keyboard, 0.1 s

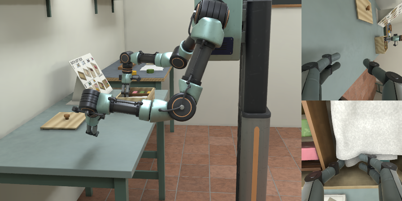R -152 503 2112, -7 100 3, -14 2 -99, 30, tips 0 -24 145, 12 23 146, -12 23 147. L -227 451 1451, -4 60 80, 29 -76 58, 50, tips 0 34 146, 12 -33 147, -12 -33 147. Base. Camera 563, -1 24 97, 100 2 0

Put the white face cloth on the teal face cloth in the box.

R> x17 thumb 0 4 -1 index 0 -3 0 middle 0 -3 0 L> x1
